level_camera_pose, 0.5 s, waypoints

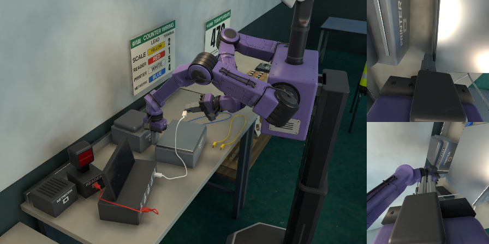R 28 738 1325, -88 34 33, 42 88 21, 3. L -119 908 1321, -3 100 1, 88 3 -48, 0. Base. Camera 992, 1 52 85, 100 -1 0
R507685581412534533542588521003 L470727580497600501588503452000 B500500500

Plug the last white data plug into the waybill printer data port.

R508684581412534533542588521000 L467727594495600503587506450000
